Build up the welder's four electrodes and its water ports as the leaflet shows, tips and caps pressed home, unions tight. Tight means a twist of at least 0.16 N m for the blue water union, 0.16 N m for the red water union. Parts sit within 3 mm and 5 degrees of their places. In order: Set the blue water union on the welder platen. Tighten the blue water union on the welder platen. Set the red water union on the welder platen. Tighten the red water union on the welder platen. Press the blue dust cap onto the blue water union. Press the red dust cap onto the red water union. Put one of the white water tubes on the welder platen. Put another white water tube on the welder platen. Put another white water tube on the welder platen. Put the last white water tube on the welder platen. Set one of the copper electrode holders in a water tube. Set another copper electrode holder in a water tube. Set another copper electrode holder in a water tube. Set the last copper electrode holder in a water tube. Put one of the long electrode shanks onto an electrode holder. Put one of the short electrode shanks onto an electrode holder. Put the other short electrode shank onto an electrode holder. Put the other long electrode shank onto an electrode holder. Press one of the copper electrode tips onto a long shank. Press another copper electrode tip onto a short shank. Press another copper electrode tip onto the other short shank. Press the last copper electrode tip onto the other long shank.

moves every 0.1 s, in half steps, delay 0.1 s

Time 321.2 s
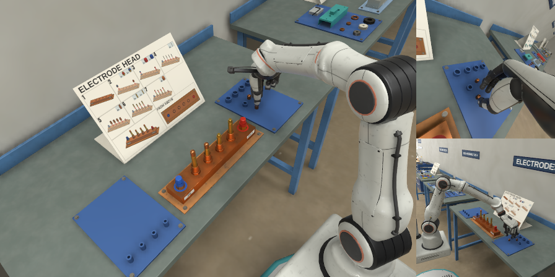C547 R537697478499600499511501599023t521544677i534589678m509589678r486557594l469555584e575592356

hold
hold
hold
hold
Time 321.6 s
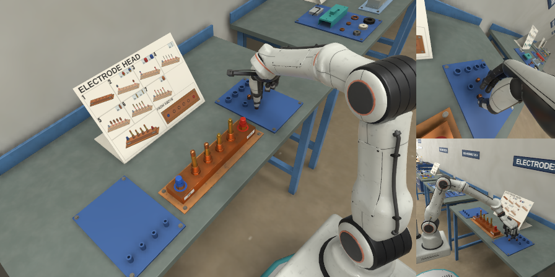C547 R537698478500600500512500599023t521544677i534589678m509589678r486557594l469555584e574592357

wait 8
R504508498
R504520498
R504526498
R501524498
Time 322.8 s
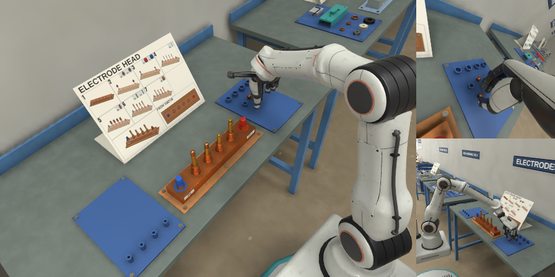C547 R537700478500600500512500599023t521544677i534589678m509589678r486557594l469555584e574592358

R501518498
R501512498
R501504498
hold
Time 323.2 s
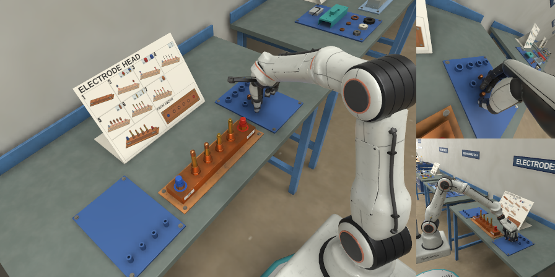C547 R538705478500600500512500599023t521544677i534589678m509589678r486557594l469555584e573593359

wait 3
Rt500505500i500495500m500495500
R499498497
Ri500495500m500495500
Rt500504500i500494500m500495500
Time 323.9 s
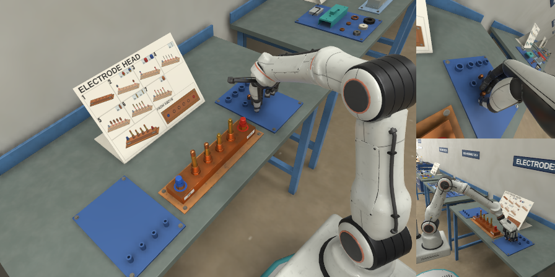C547 R537705478500600500512500599015t521548677i534584678m509585678r486557594l469555584e573593359

Rt500504500i500495500m500495500
Rt500504500i500494500m500495500
Rt499500500i499494500m500499500
Rt500502499i499498499m500498499
